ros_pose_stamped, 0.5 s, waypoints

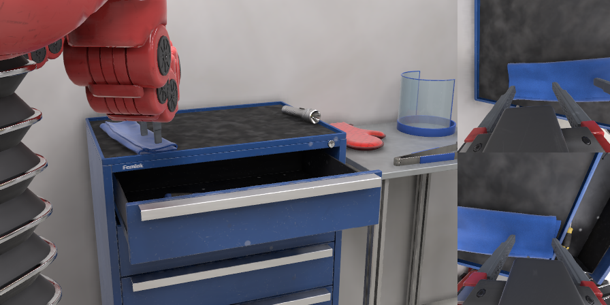R 642 150 1001, 4 -3 -100, -53 -85 0, 79. L 742 306 1035, 22 2 -98, -53 -84 -14, 79. Camera -561 -686 1399, 85 43 -30, 45 -89 -1
right_pose: {position: {x: 0.6417, y: 0.1502, z: 1.0006}, orientation: {x: 0.961, y: -0.276, z: 0.025, w: 0.007}}
right_gripper: {position: 0.0786}
left_pose: {position: {x: 0.7415, y: 0.3063, z: 1.0353}, orientation: {x: -0.953, y: 0.282, z: -0.101, w: 0.042}}
left_gripper: {position: 0.0789}

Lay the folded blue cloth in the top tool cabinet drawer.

right_pose: {position: {x: 0.6409, y: 0.1510, z: 1.0009}, orientation: {x: 0.960, y: -0.277, z: 0.025, w: 0.008}}
left_pose: {position: {x: 0.7415, y: 0.3070, z: 1.0356}, orientation: {x: -0.953, y: 0.281, z: -0.101, w: 0.040}}
left_gripper: {position: 0.0759}
